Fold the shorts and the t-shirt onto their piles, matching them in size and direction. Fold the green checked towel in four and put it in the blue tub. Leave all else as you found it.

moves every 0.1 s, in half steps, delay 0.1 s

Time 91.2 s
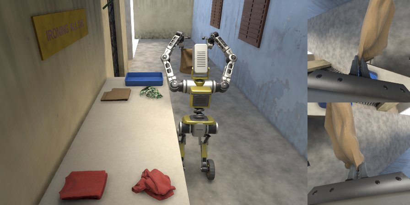C527 R637630812480579558508443581004e683635745 L577629818526580554492557418004e527636757

B563500499
B561500499
B556500499
B549500499
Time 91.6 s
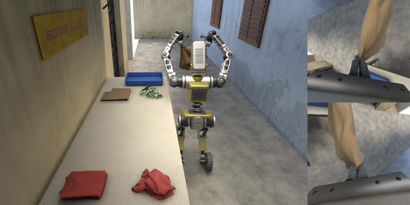C527 R639631840480579558508443582004e685635772 L579629846526580554492557418004e529636784

B540500499
R501498498 B530500499
B519500500
hold
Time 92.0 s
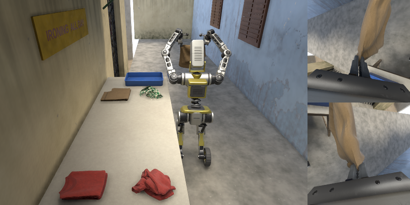C527 R640631856481579558508443582004e686635784 L580629862527580553492557418004e530636796

B501500503
B500500509
B502500516
B503500522
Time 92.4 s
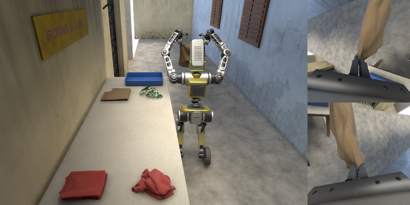C527 R638630858480579557507443582004e685635788 L578629863525580554493557418004e528636797

R500500500 B504500528
R500500500 B505500535
L496500501 B506500541
B507500546
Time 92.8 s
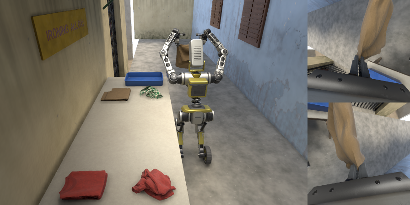C527 R625630863474579555499443582004e678635799 L565629862520580556501557418004e522636791

R500500500 L496500499 B507500551
B508500556
L496500499500498500500 B508501561
B509501565
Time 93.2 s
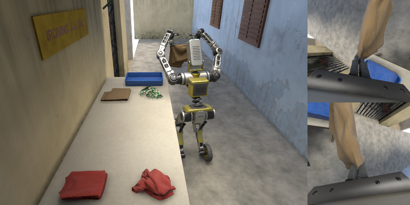C527 R603630868466579550486443581004e665635814 L544629857511580559514557419004e512636779

B509501569
B510500572
B510500575
L498500499 B511501578
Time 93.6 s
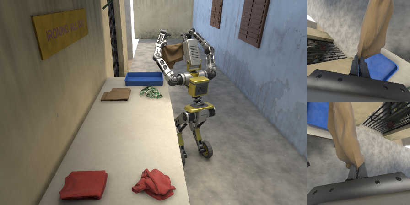C527 R573630869456579542469443576004e645635830 L518629846498580560532557425004e503636762

R500500500 B511501580
B511501582
R502500501502500500500 B511501583
B511501583
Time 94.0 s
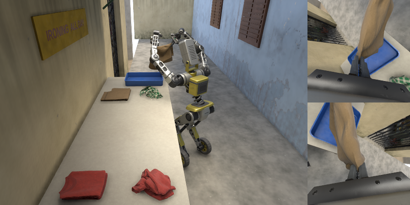C527 R539630862447579529451443565004e618635842 L491629826483580557550557435004e498636741

B511501583
R502500500 B511501582
B511501581
B511500580
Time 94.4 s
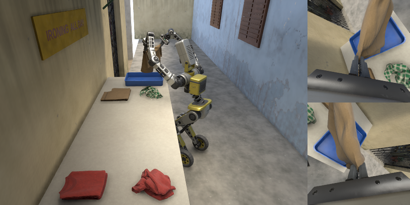C527 R507631847441579515436442550004e588635848 L470629800469580551565557449004e498636719

B511500578
B510501576
B510501573
B510501569
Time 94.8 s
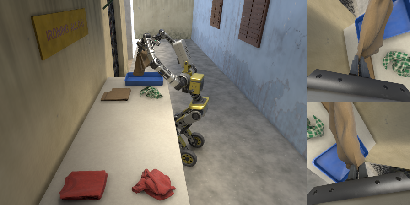C527 R481631825439579501426442534004e561635846 L457629771458580542575557466004e503636700

B509500565
B508500561
L502498500 B507501556
B507501551
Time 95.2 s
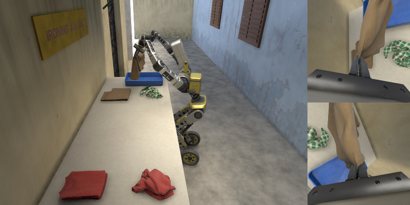C527 R465630804440579489420442518004e540635839 L451629745450580533580557482004e511636685

R501500504 B506500546
B506500541
B505500535
B504500528
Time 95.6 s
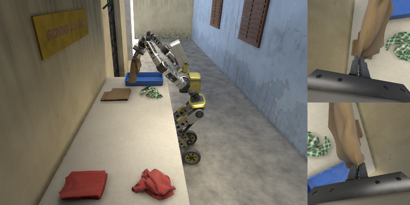C527 R457630789442579481419442508004e529635835 L451629729446580527582557492004e516636678

L500500500 B503500522
L500498502 B502500516
R501500504 B501500510
B502500504
